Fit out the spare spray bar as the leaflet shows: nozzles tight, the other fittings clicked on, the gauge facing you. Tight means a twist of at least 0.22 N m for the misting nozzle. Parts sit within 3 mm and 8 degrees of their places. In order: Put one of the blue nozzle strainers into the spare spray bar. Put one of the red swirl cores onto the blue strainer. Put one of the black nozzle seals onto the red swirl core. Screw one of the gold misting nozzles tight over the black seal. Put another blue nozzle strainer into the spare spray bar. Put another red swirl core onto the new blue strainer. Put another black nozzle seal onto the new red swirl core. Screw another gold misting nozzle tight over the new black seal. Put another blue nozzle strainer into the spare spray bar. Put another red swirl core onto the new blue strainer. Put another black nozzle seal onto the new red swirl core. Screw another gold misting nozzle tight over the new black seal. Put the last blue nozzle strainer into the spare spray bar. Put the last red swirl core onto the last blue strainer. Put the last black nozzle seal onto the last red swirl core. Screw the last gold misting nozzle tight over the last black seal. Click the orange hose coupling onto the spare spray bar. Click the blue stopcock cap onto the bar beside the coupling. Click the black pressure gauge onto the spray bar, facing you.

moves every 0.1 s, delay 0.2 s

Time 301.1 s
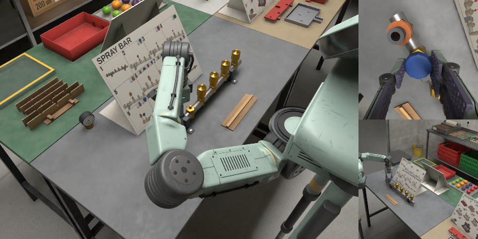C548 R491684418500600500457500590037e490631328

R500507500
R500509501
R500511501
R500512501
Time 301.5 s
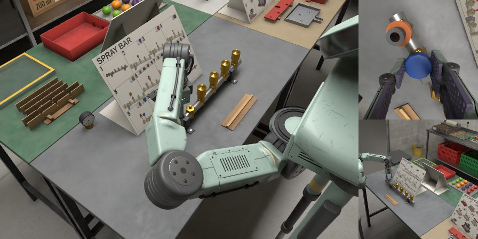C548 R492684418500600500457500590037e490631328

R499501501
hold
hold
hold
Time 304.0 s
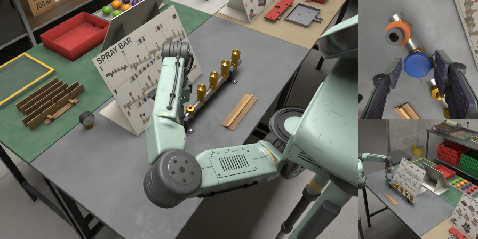C548 R491682418500600500457500590042e490630328

R468477487500496500500e507494493
R456482482500495500500e505499493
R450490479500494500500e503503492
R447495479500493500500e501505494
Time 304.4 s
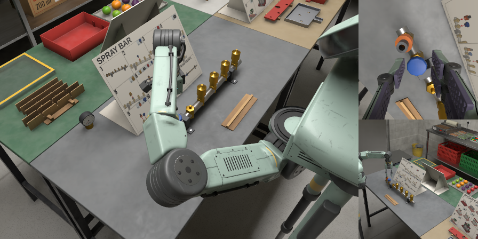C548 R481671414500600500453500588040e492628326

R445499481500492501500e498505500
R445503485499492501500e494505506
R445504493499493501500e490504515
R447505503500493501500e487502523
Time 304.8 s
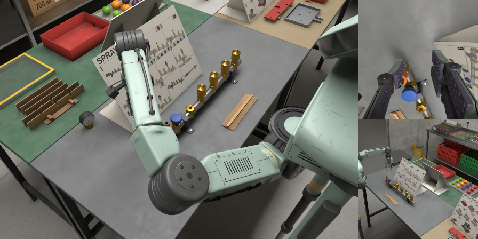C548 R458669406501600500444500583040e492631325

R451507513500493501500
R452509521500493502500
R454512528499493502500e482507544
R457514532499493502500e484506549
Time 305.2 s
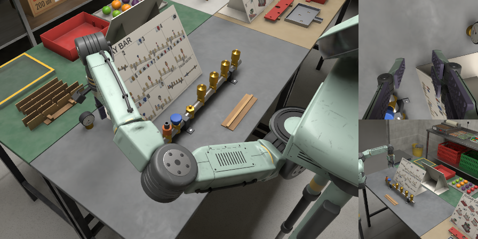C548 R436671408501600500436501576040e485633338

R461516536500493502500e486508552
R467518536500494501500e489511552
R476520528500496501500e493511539
R484521519500497502500
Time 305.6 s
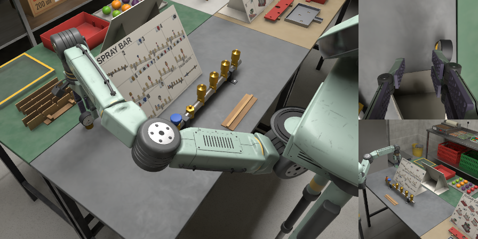C548 R419677421501600499428501569040e478637361

R491514508
R497505504
hold
hold
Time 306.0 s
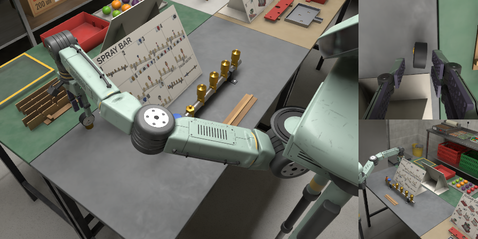C548 R413684428501600499426501567041e477640367

R500507501501505500500
R501515503501509500500
R502525503500507500500
R501530503500502500493
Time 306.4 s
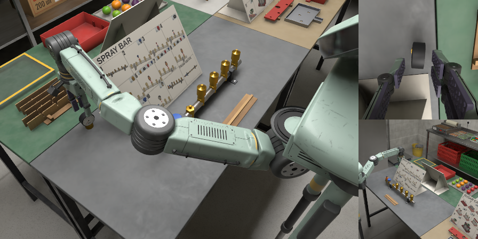C548 R413685428500600500429500570040e477641366

R500528502500500500500
R500521500
R500511500e500501498
Re501498499
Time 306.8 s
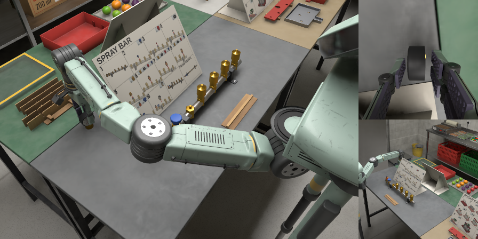C548 R413697429500600500431500573033e476647365

R500499500
R500501500500500500479
hold
R500500500
